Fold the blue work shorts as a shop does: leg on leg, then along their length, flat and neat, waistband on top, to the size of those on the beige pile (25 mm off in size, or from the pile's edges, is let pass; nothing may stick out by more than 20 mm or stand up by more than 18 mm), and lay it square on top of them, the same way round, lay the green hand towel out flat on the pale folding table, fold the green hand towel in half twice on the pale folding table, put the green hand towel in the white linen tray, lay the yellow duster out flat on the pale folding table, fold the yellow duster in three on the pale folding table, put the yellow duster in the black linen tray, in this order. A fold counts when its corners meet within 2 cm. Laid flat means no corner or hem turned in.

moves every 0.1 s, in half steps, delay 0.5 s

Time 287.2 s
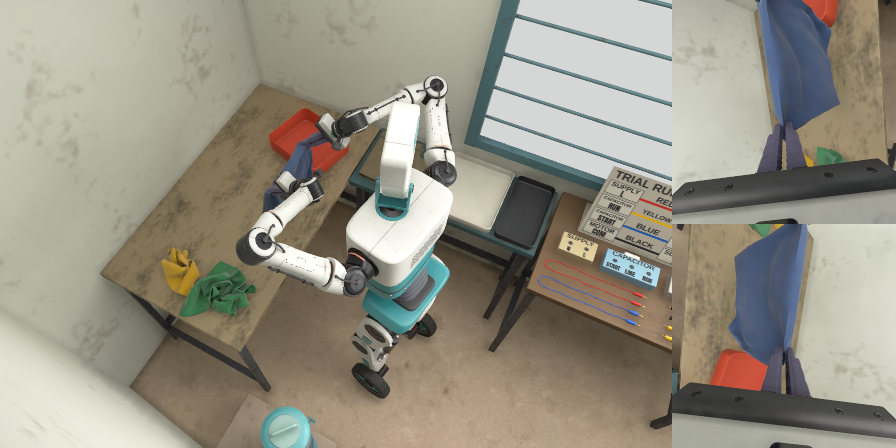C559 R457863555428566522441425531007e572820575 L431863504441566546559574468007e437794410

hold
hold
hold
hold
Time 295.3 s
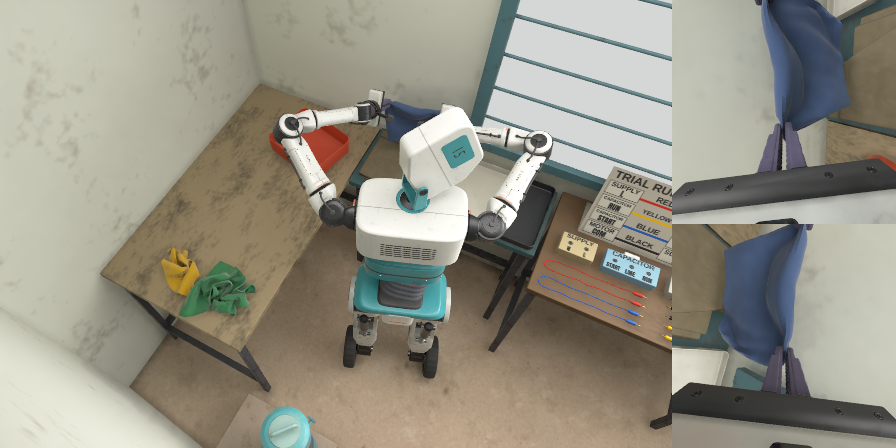C559 R590872598515556581518418554007e648821512 L538872616540557572481582446007e450813529

R499508518504512499500 L502506540504512499500e508528515
R499504510 L502504524
R500500502502502500500 L501500508502502500500
R502498498 L500496500
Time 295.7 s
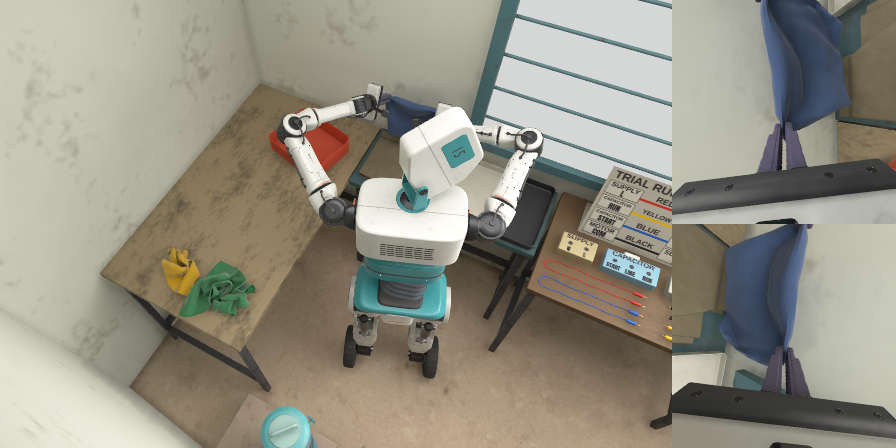C559 R590874602522554581522416550007e642823516 L539874626546554570476584451007e452817532

hold
hold
hold
hold
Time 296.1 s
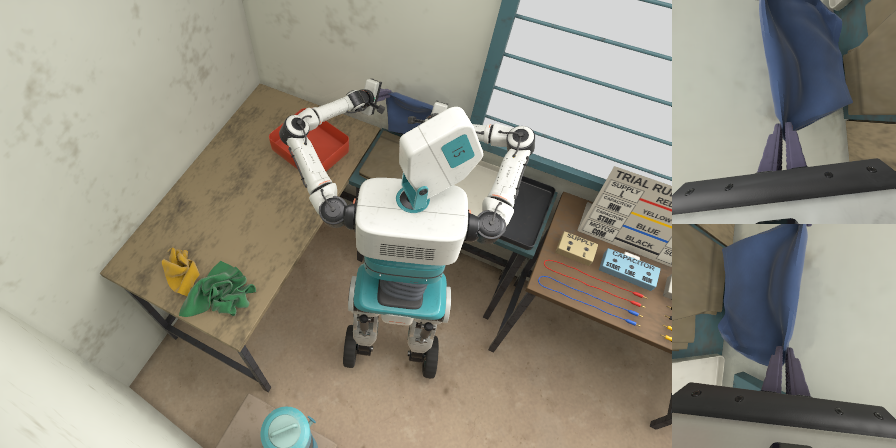C559 R590875605527553581525415547007e638824518 L539876632550553568474584453007e454821534

hold
hold
hold
hold
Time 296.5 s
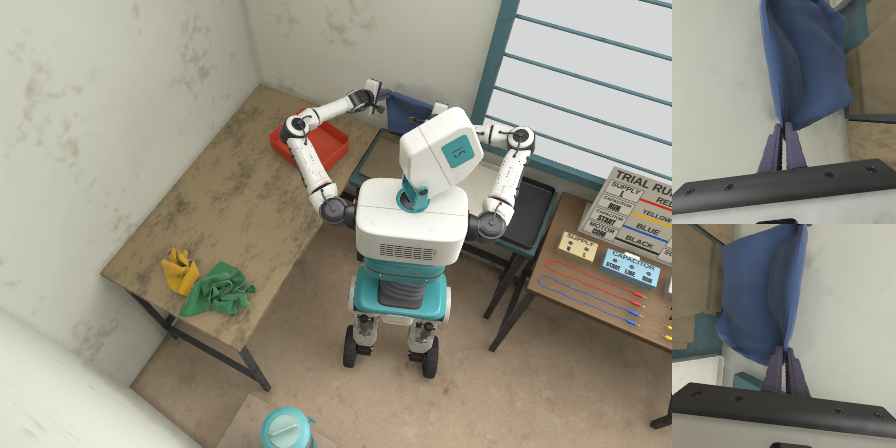C559 R590875605527552581525415547007e638824518 L539876632550553568474585453007e454821534

hold
hold
hold
hold
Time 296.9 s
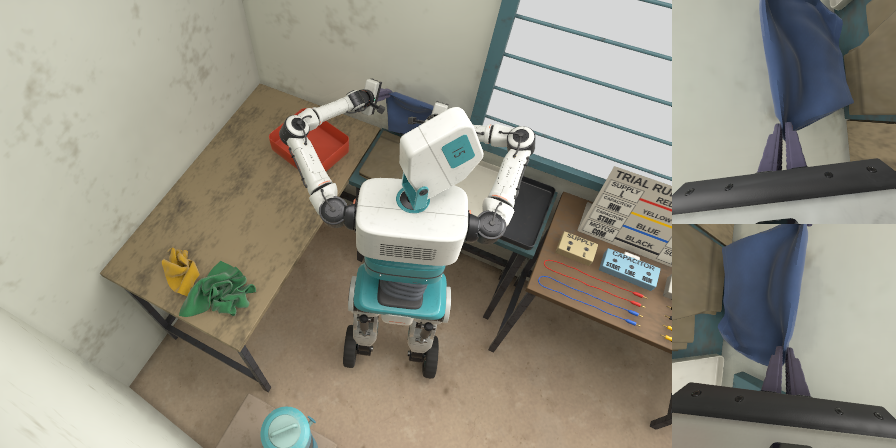C559 R590875605527552581525415547007e638824518 L539875632550553568474585453007e454821534

hold
hold
hold
hold
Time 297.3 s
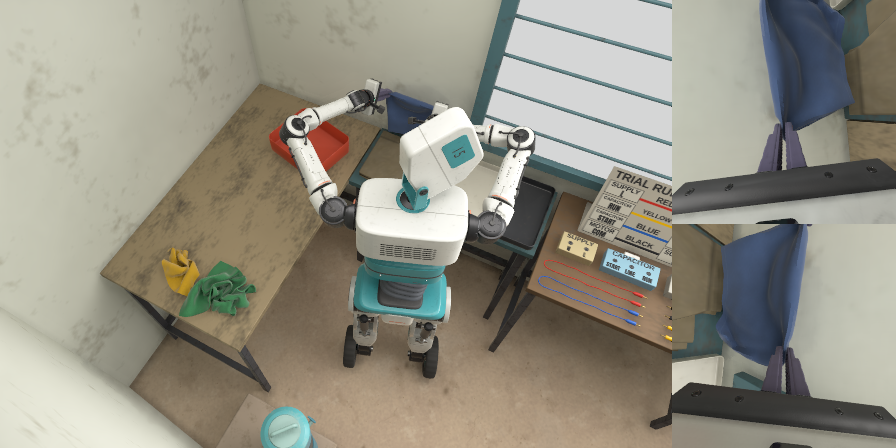C559 R590875605527552581525415547007e638824518 L539875632550553568474585453007e454821534

hold
hold
R500518498 L500520498
R500538498 L500540498
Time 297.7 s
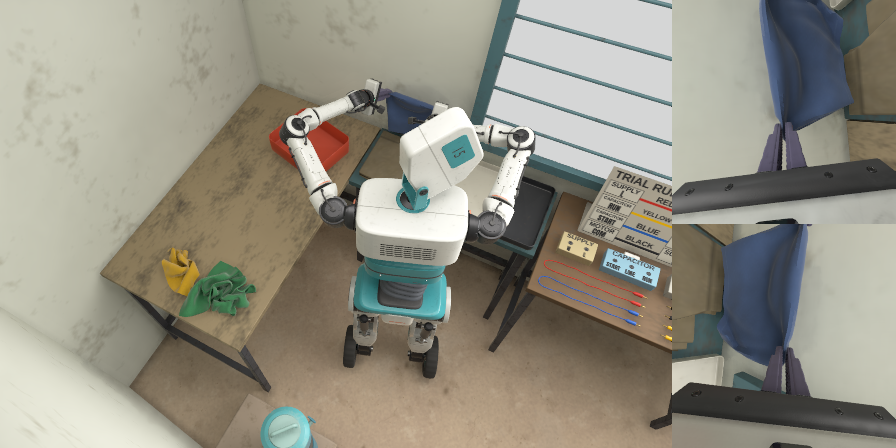C559 R590875605527552581525415547007e638824518 L539875632550553568474585453007e454821534

R500548498 L500548498
R500544498 L500542498
R499538494 L497538494
R499536492 L497534494
R497530494e495510505 L495530495
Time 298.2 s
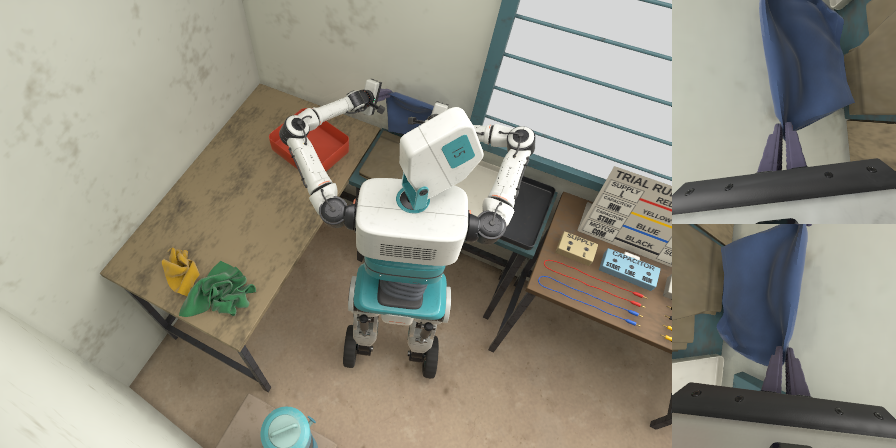C559 R590878605527552581525415547007e638826519 L539878631550553568474585453007e454823535

R497526494 L495526493
R495520491500500502500 L494520489500500500500
R493518483498500502500 L492518485498500500500
R491512477496502503500 L489514479498500502500
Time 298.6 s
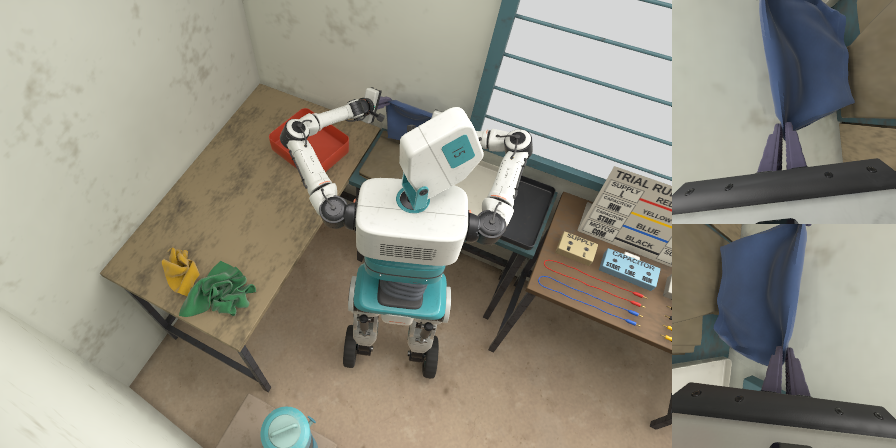C559 R590887604527552581525415547007e638831520 L539888631550553568474585453007e452830536

R486510472 L486512472496500503500
R481510468496500501500 L483508468
R483508466 L483508466498500502500
R483510466498500502500 L483512466496500503500
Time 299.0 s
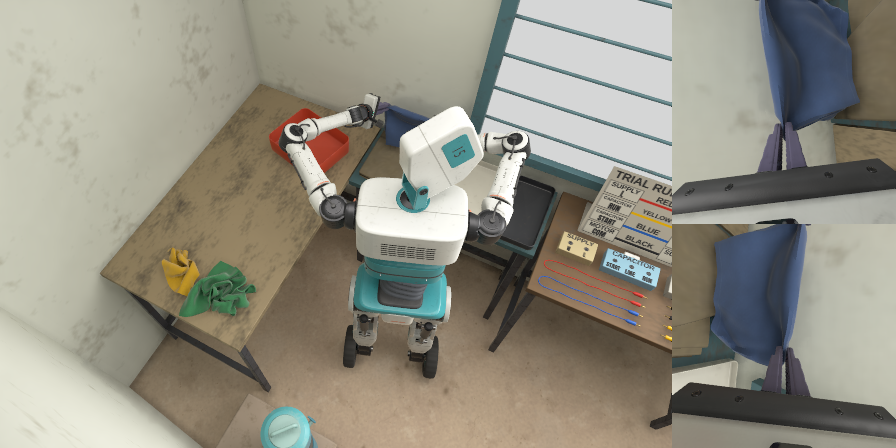C559 R589893602526553581525415547007e637833521 L538893629550553568474585453007e450834535

R483514468496500503500e490500503 L483516468
R485518470494500503500 L483518470496500503500e482496487
R485518470494500503500 L483520470494500503500
R485522470494502503500 L485520470494502503500
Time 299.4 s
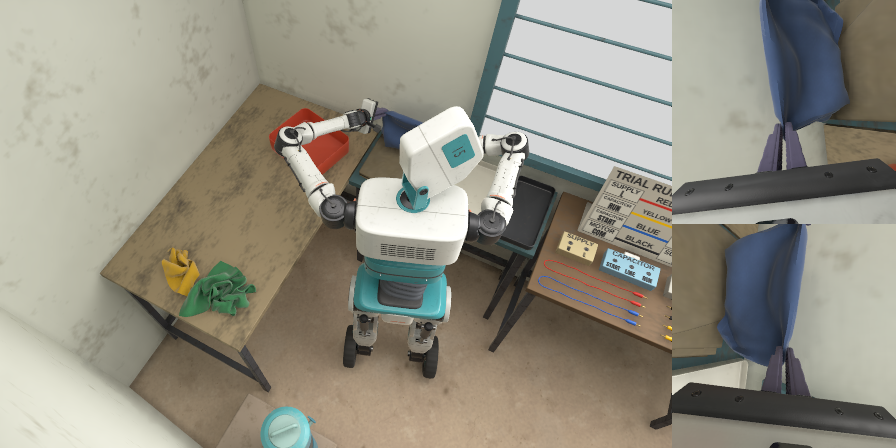C559 R586896596526555579526417549007e636834521 L535896623549555567473583451007e445835532

R486526472494502503500 L485526470492500503500
R484528472494500503500 L484528474492500503500
R484530472494500503500 L486530474494500503500
R486532472494500503500 L486532472495500505500
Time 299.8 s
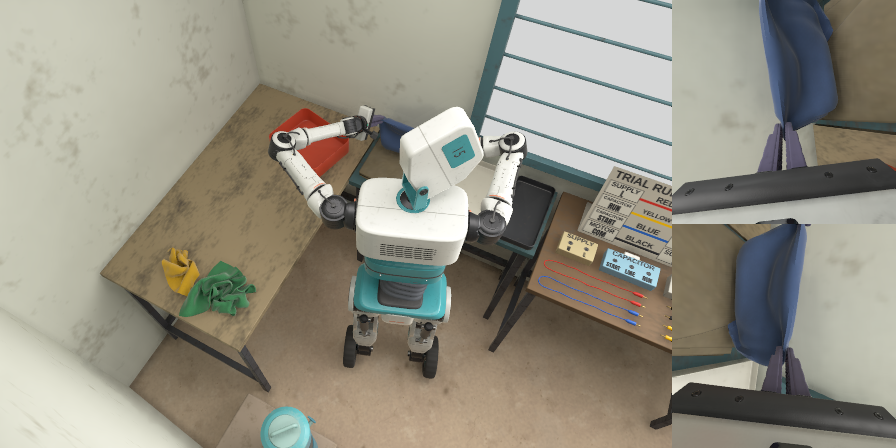C559 R582899589525558578527419552006e635835522 L531899616548558566472581449007e440835529

R486534472494500503500 L486534472495500505500
R486536472494500503500 L484536472494500503500
R484538472494500503500 L484538472494500503500
R484540472494500503500 L486540472492500503500
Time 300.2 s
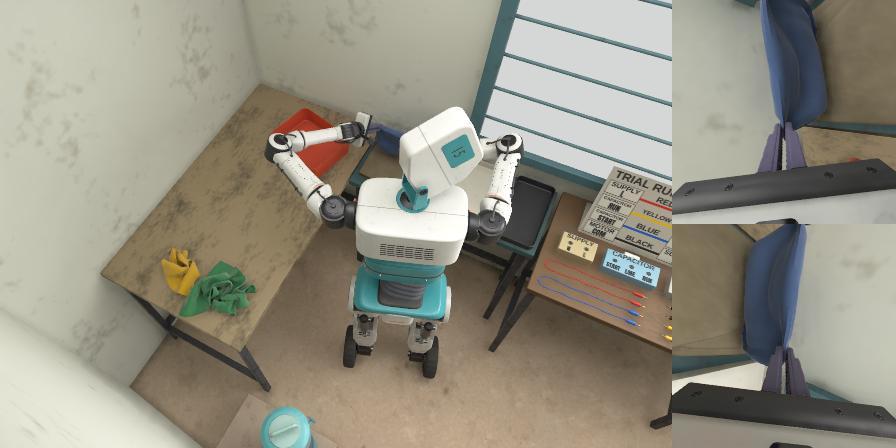C559 R579905583524562575529422555006e633838523 L528905610547562563470578445007e437836527

R486542472492500503500e486518504 L486542472492500503500
R488544472492500503500 L486544472494500503500e491512493
R486540474494500503500 L486544474494502503500
R491526483 L491526483
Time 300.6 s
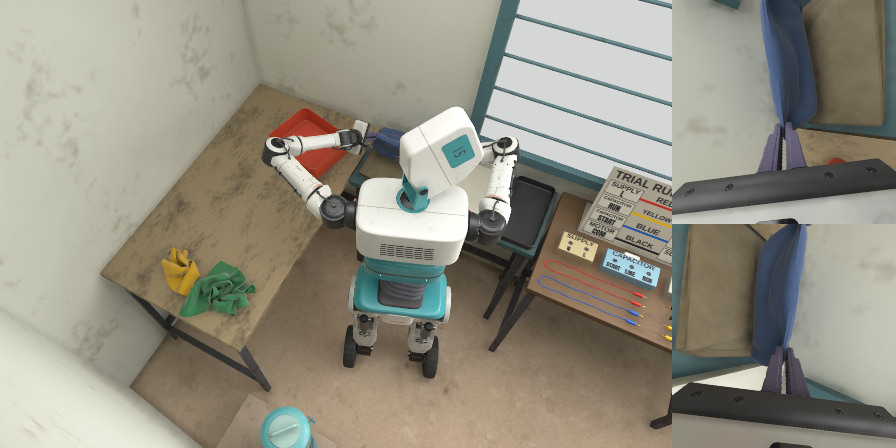C559 R575912577522565572531425558006e631843524 L524912604546566560468575442007e435840525

hold
hold
hold
hold
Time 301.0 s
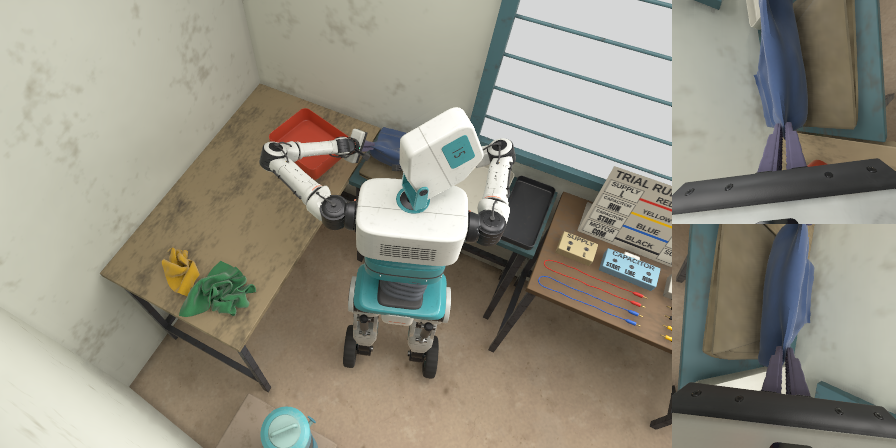C559 R572921571521569569532428562006e628847525 L521921597544569557467572439007e433842524

hold
hold
R495510493496500503500 L495510493496500503500
R491520483495500505500 L491520483494500503500
R491524481493500505500 L491524481494500503500
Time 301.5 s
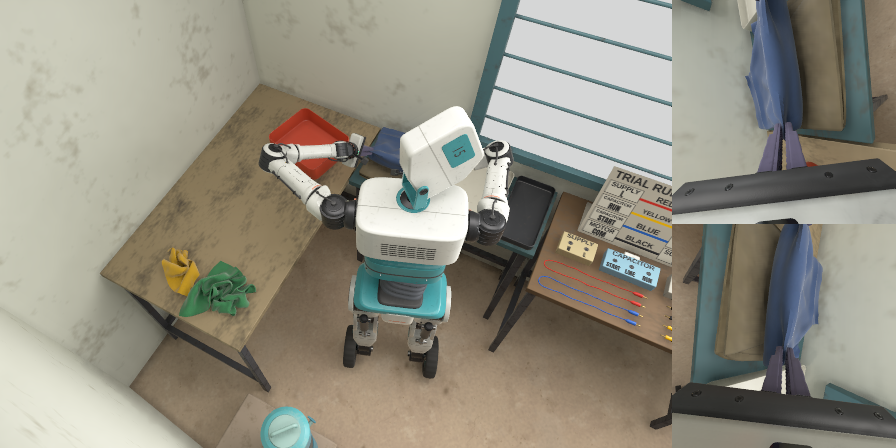C559 R571924569520570569533429562006e627848525 L520924596544570556466571438007e433843524

R491524481492500503500 L489524481493498505500
R492522485494502503500 L491524483493500505500
R492522485494502503500 L494522485492500503500
R492522487492500503500 L492522489492500503500
R494520489493500505500 L492522489493500505500
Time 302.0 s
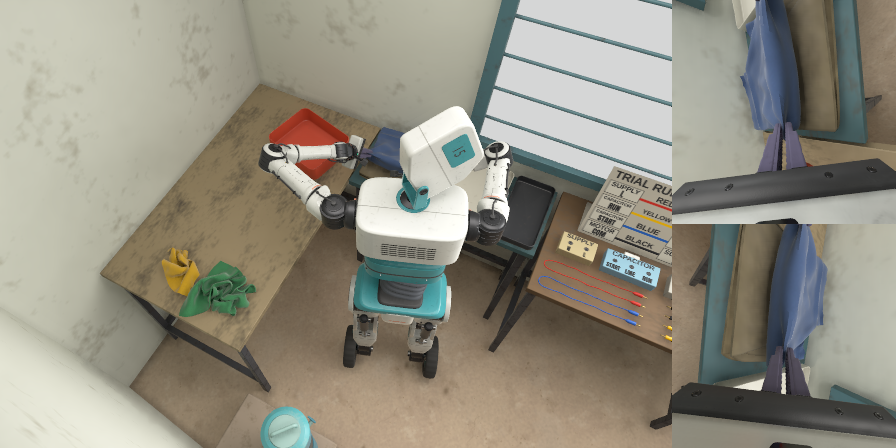C559 R570927567518573566534432565006e627850525 L519927593543572554465568436007e432843523

R496520488493500505500 L495522491493500505500e503508504
R494522489492500503500 L497520490492500503500
R497520492492500503500 L497520492492500503500
R497518496492500503500 L497518494494500503500
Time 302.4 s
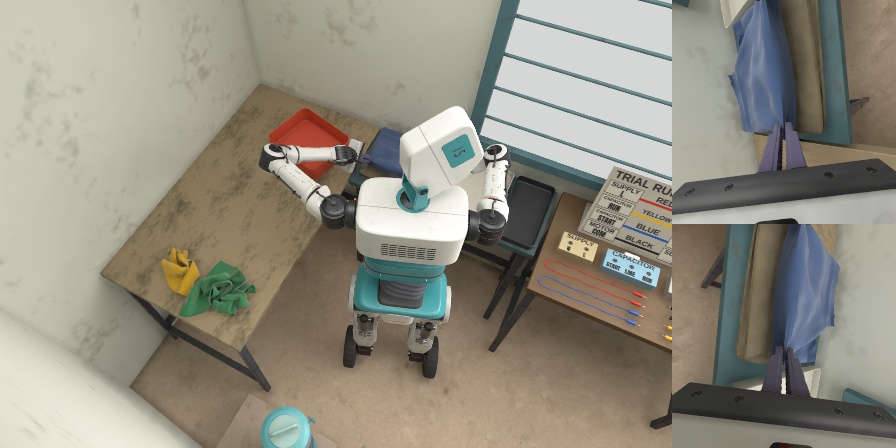C559 R568932564517576563536436568006e626854525 L517932590541577550463564432007e433843524

L499514496496500503500
R500506498 L497508496
R500502498
hold
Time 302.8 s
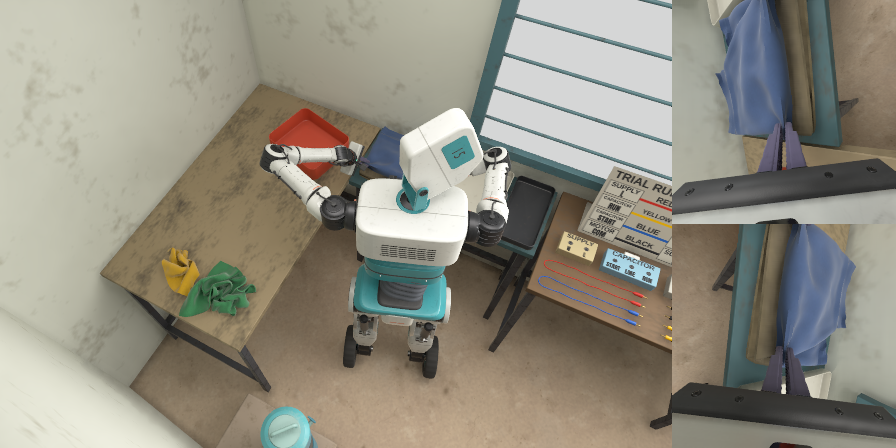C559 R567936561515580558538441571006e627856524 L516936588539580546462559429007e434844525

hold
R499502496498500502500e500494500 L495506495498500502500
R497502492 L495506493496500503500
R497502492 L495506491
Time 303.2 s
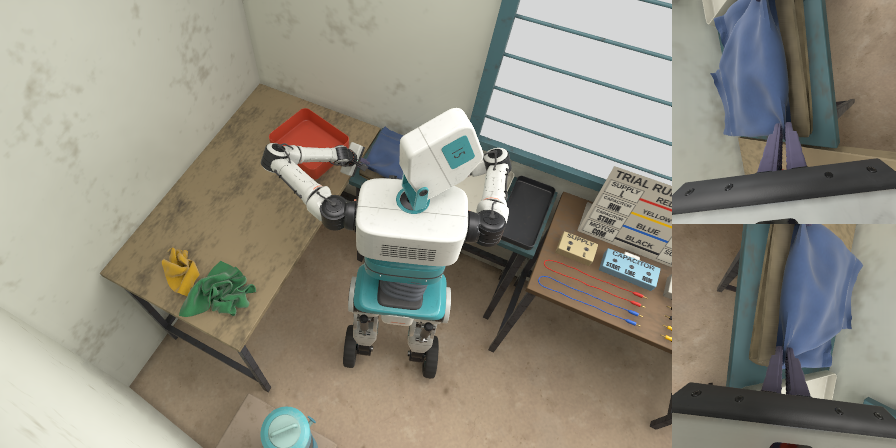C559 R567938561514581557538442572006e628857524 L516937588538581545461558428007e435844525

R497504492496500501505 L493508493496500503505
L493508493
R497502496498500500508 L495506495496498503508
hold
R500498500500500500508 L500500500500500500507
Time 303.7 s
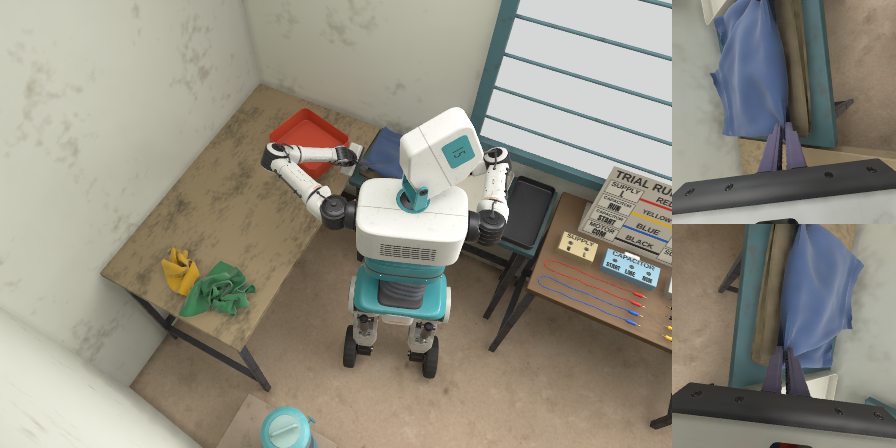C559 R567938560514581557539443572006e628856524 L516937587538581544461557428007e434844525

L500500500
R500496502500500500507 L500498500500500500508
L500496500
R500494500500500500507 L500494500500500500506
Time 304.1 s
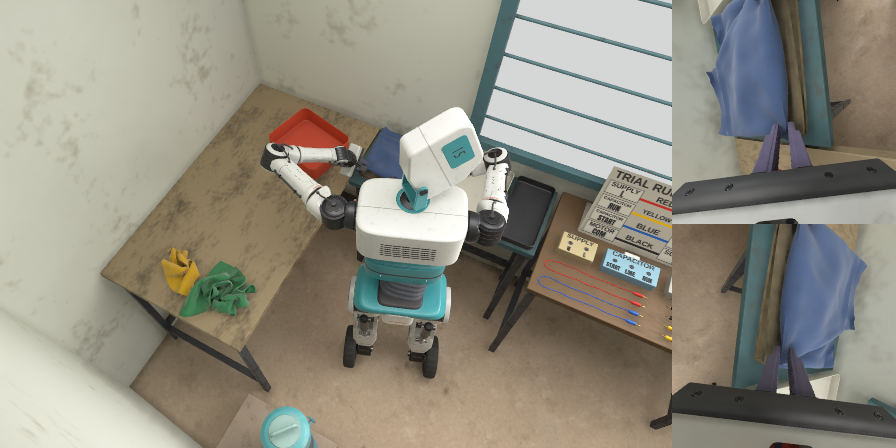C559 R566938559513582556539444573015e627857524 L515938586537582543461556427015e434844525

R497488496498500500500 L498488498498500500500
R497482492498500500507 L495484493498500502507
R495474491498500502500 L495474491498500502500
R493466491496500503506 L494464489496500501507
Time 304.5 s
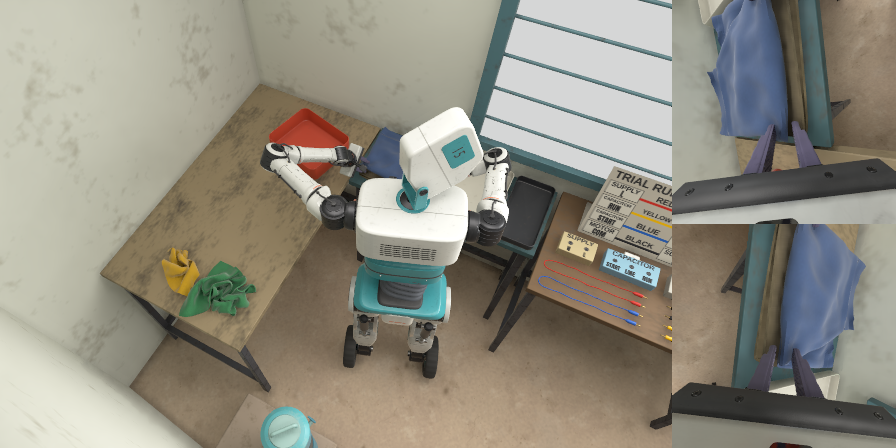C559 R566938559513582556539444573030e628856524 L515938586537582543461556427030e434844525

R495462491 L495460491e488486486
R495462493498500500512 L497462492496500503511
R498464498497500505500 L499464496494500503500
R499466504495498509511 L502464502494500503511
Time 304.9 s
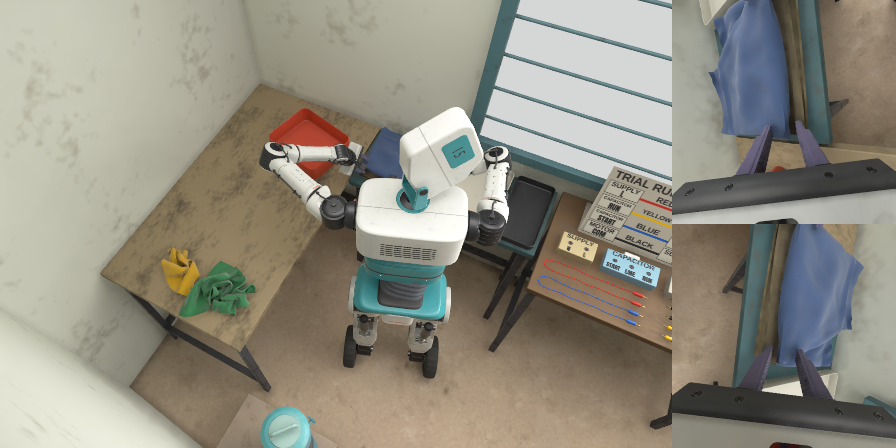C559 R565934558513583555539445574043e628854524 L514934585536583542460555427043e433841524

R501468510495496509500e527474492 L507466507494500503500
R502468516495496509511 L510468513493500505511
R503466522495498509500 L511468517493500505500
R506466527497498509511 L511468521492500503511
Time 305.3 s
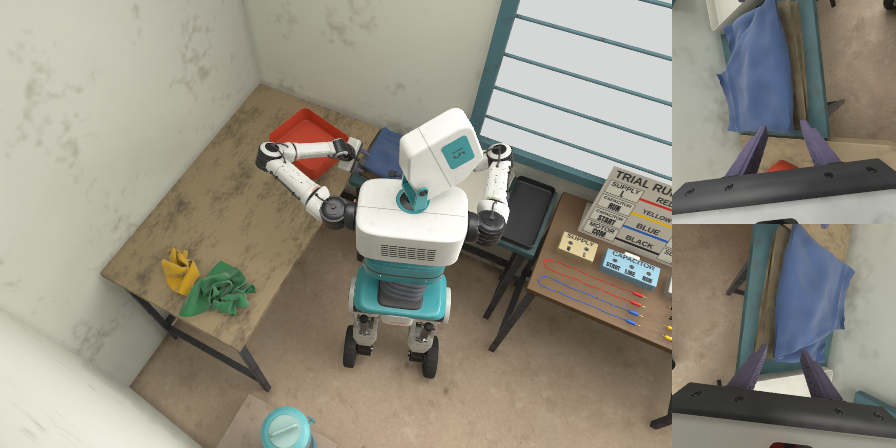C559 R564926557511584553540448575061e630851524 L514925583535585540459552425061e431837521

R507464533497496509500 L516466526492500503500
R510466539495496509511 L521464529494500503512
R513466545495498509500 L523464533494500503500
R513464547497498509511 L526466537493500505511
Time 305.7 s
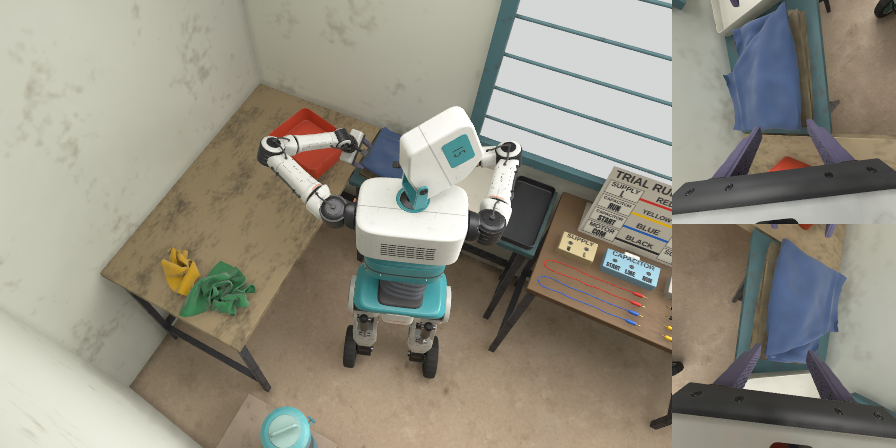C559 R565919560504587550542453578083e636846522 L515918586532588535458547422083e434832524

R514464553497498509500 L528466540493500505500
R515464558496498511511 L529464544494500503511
R517464562496498511500 L529464548494500503500
R517466560497496509500 L529466546494500503500
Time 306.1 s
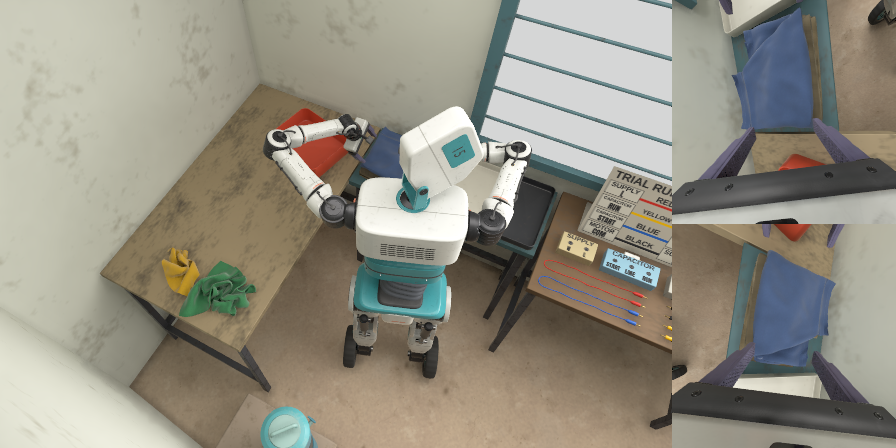C559 R567911568497588547543458580105e642842519 L519911592531590531457542420106e440829528

R512478539 L521478529496500503500
hold
hold
hold
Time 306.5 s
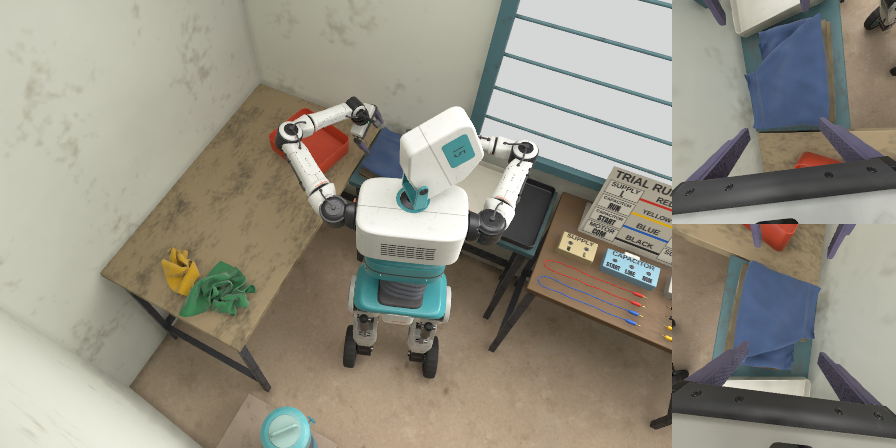C559 R570903580490589544544464582127e645840518 L526903601528593525456536418128e451827535

hold
hold
R500502500
hold
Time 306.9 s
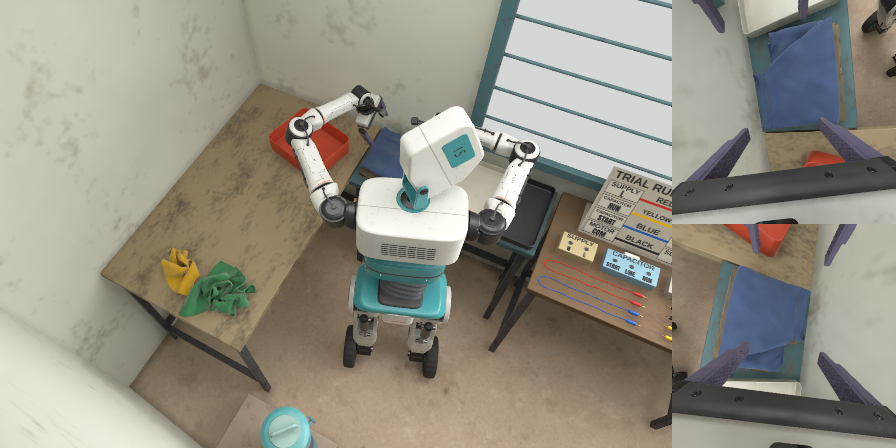C559 R571900585488589544544466583127e645840518 L528900605527593524455534417128e456826537

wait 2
R482522490492500501489e485502508 L501520492494500503495
R463544481486502502478 L499542482489500506490
R457552480484502500500 L497554480485500506500
R461550480482500501467 L497550480487500506485
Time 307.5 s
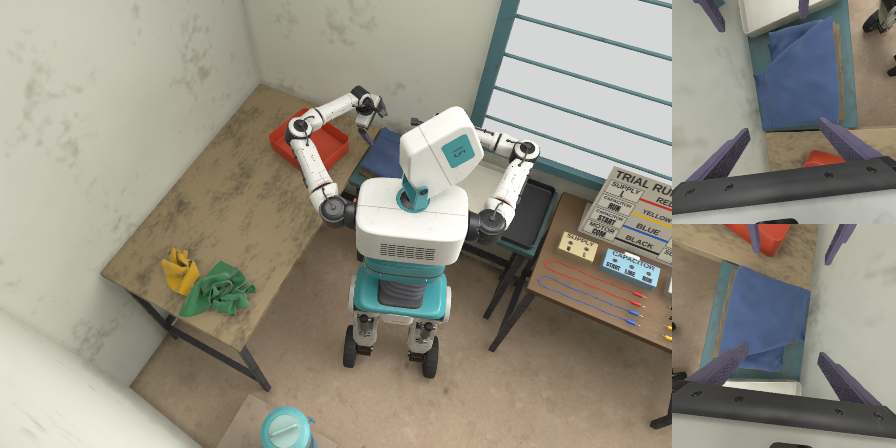C559 R572900585488589544544465583127e645840517 L528900605527593524455534417128e456826537

R463546479482500501500 L499546480487500506500
R465544479484502500490 L497546480487500506495
R469544482484502502500 L497544482485500506500
R473542484484502502489 L498542484485500506495
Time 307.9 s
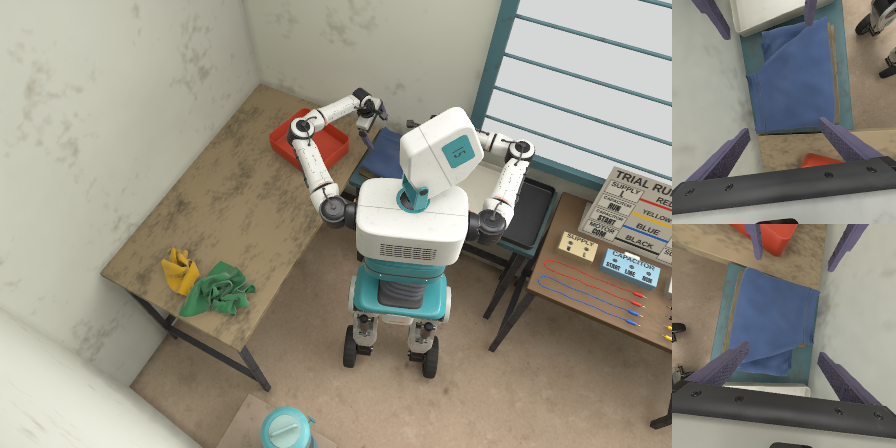C559 R565908582487592536545473585111e639842520 L528907602524596517454527415127e459829539

R478538485484500502500 L500540488487500506500
R480538487484500500489 L500538488487502506495
R487536492484502500500 L499536490487500508500
R493534493484502500500 L497534492489500508500
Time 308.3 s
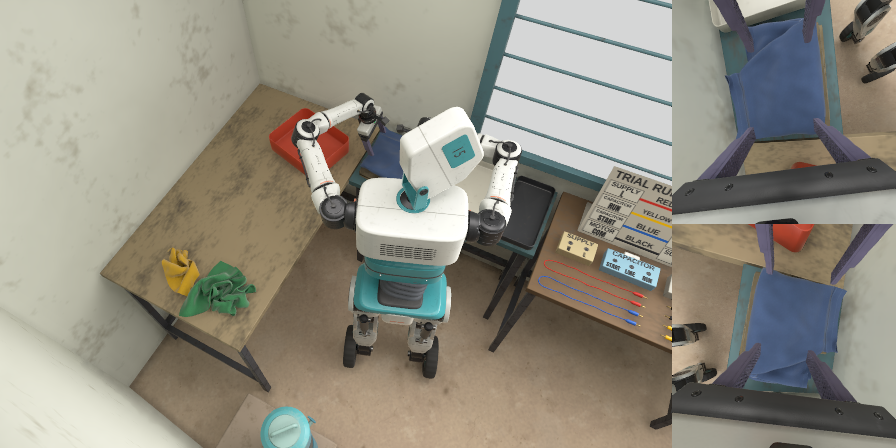C559 R559917578487596525546483587084e633846523 L528916598520598509453517413108e462833540

R497534496e486512502 L497534496492500503500
R498534498 L500534498e515514504
R500532500 L500534500
R500532500 L500534500
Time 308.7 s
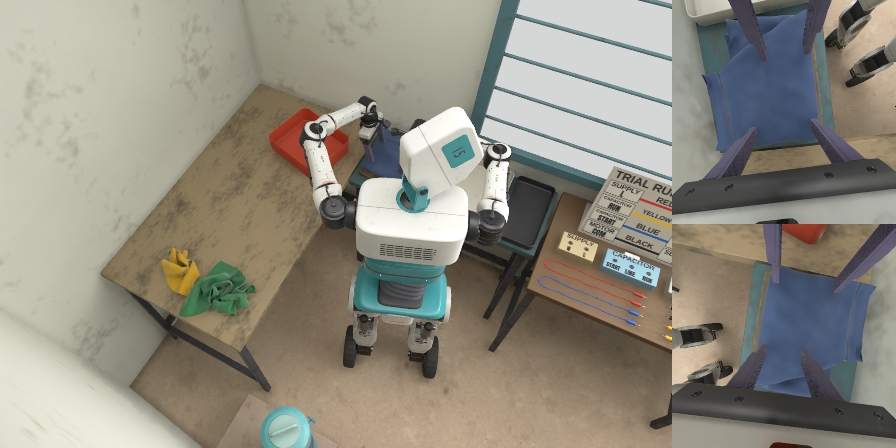C559 R554926575486598512547496588062e625853525 L527926595514599497452504412098e469839543

R502532502 L500532500
R500528502 L500526502
R500520500 L500520500
R500514500 L498516500
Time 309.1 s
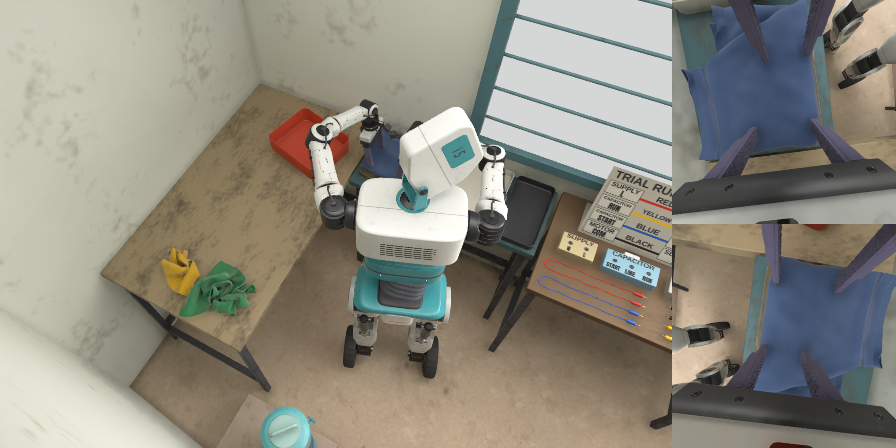C559 R553934574486599508547500588062e623855525 L527933595513599493452500412098e473843544

R500510500 L498514500
hold
hold
hold
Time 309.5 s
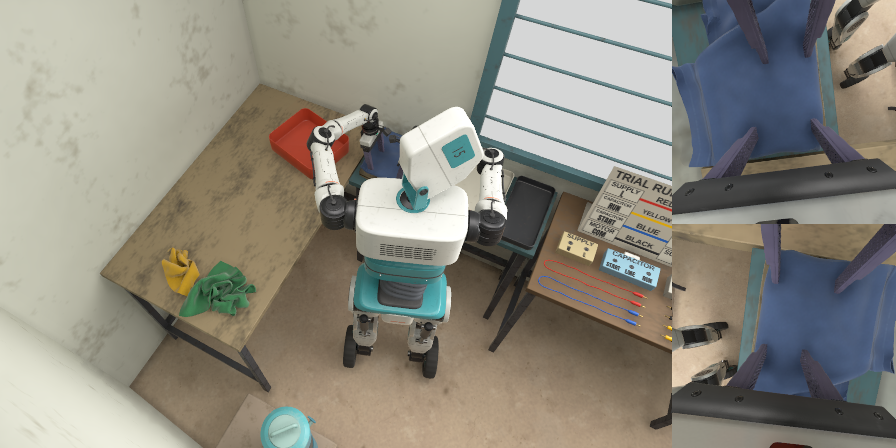C559 R553939575486599508547499588062e622858525 L527938595513599493452500412098e474846544

R500484500 L496488499
R502464500 L498468498
R500460502 L500464500
R502470500498500500493 L502470498500500500494
R513484490 L508482489
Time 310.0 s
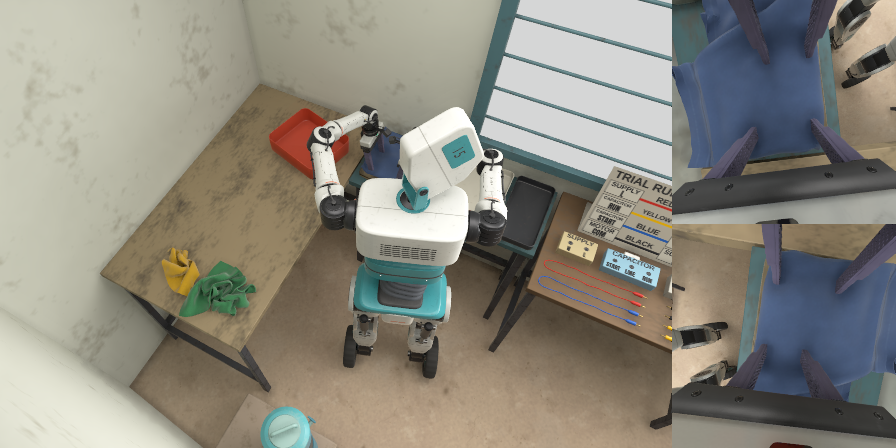C559 R553940574486599508547499588062e622859525 L527939595513599494453501412098e474846544

R525496480500500500487 L519494479498500502487
R538500468 L532500469
R547502463500500500486 L541500462500500500482
R543502465e552494482 L539500462
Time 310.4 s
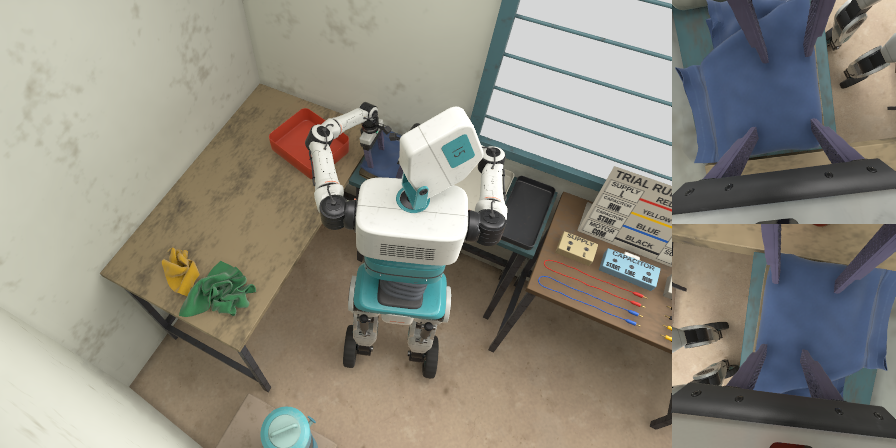C559 R553933575486599508547499588062e623856525 L527933595513599494452501412098e472843544

R532502473 L530500471
R518508485 L518508483
R507516495 L511518492
R502528500 L506530497
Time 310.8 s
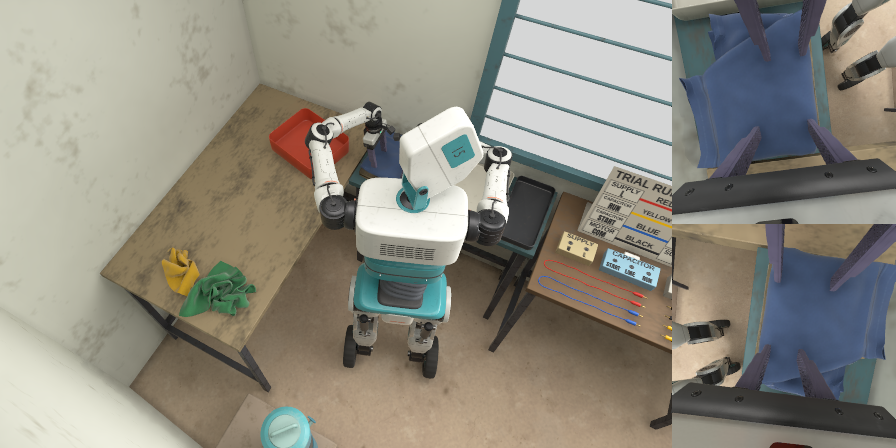C559 R559932569486599508547499588043e633855522 L532932589512599493453500412079e473841544

R502534500 L504534499
R500530500 L502530498
R500520500 L502522498
R500512500 L500514500
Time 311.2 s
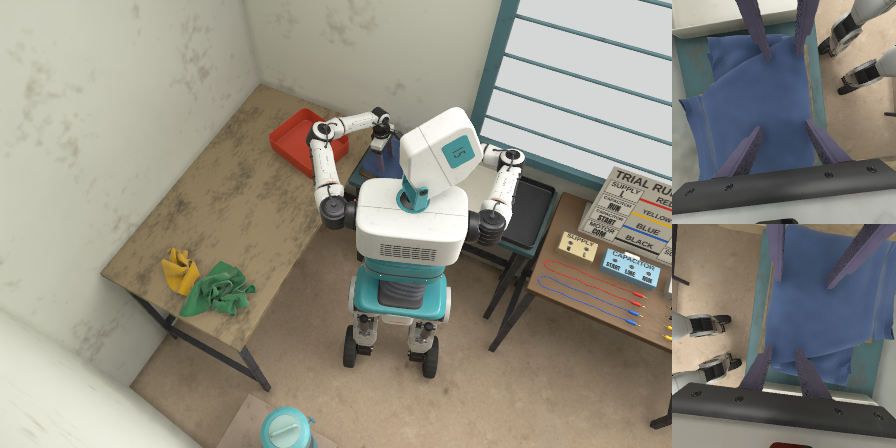C559 R565933565486599508547499588043e638855520 L538933584512599494453500412079e474841544

R500504500 L500506500e504496501
R502488500 L500492500
R502470500 L500478500
R500458500 L500460500
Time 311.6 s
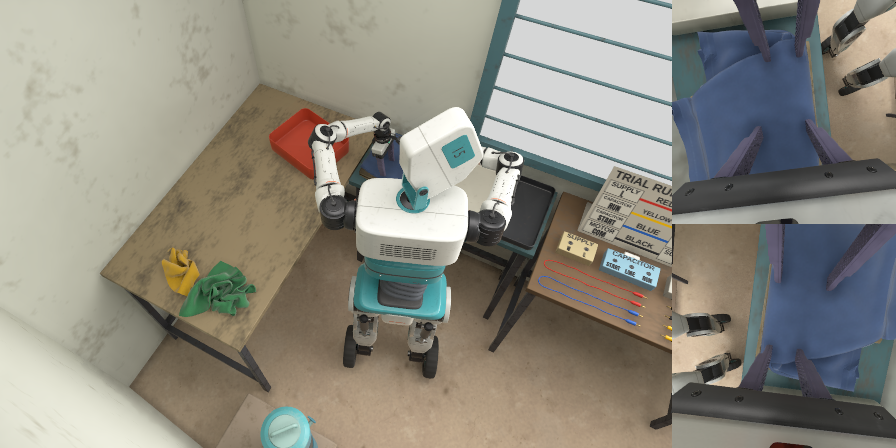C559 R566939565486599508547500588043e638858520 L539938584512599493453500412079e475844544

R500458502502500500490 L500450502502500500508
R513472516510500499489 L495450509506500497500
R525488535518498497478e519484493 L486454516510500497515
R541496555524498496500 L474456526511500494500
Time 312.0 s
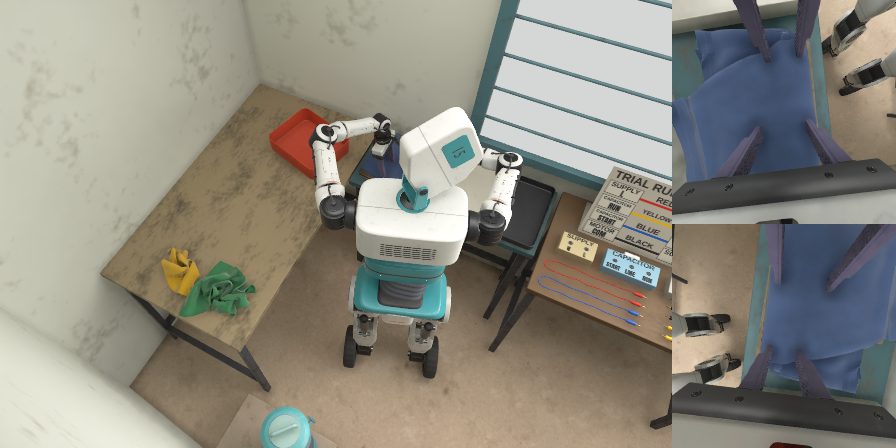C559 R566938565486599508547500588043e638857520 L539938583512599493453500412079e475842544

R551496571524498496473 L467456533511500494509
R558498576524498496500 L463458538511500494500
R558498576524500496489 L465458540513500494508
R546498562526498496500 L471460537513500494500
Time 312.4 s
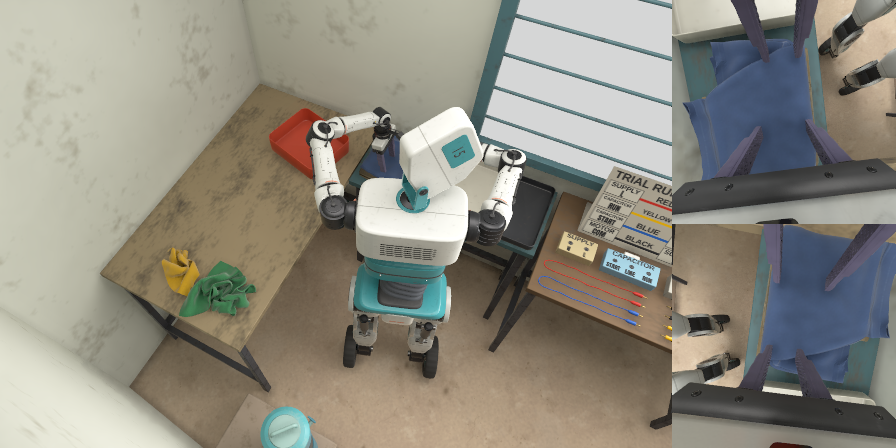C559 R568931567487598513547495588043e641853519 L538928585514599496453503412082e471836543

R533498548524498496500e519498489 L478460532512500496505
R516506526514500498500 L488464526510500497500e487482492
R508514513 L496464525510500497504
R503530504502500500500 L501464522509500495500
